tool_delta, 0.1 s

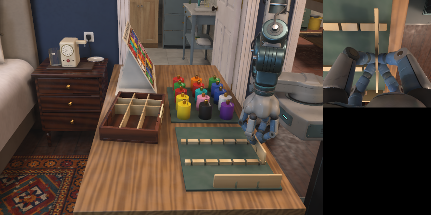R 312 519 877, 0 100 0, 75 0 -67, 7, tips 0 -14 154, 13 0 154, 0 13 154, -13 0 155. Base. Camera 585, 1 43 90, 100 -2 0

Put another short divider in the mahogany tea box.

R500500477500500500493t500508495i484500490m500484491r517500489 B500500500
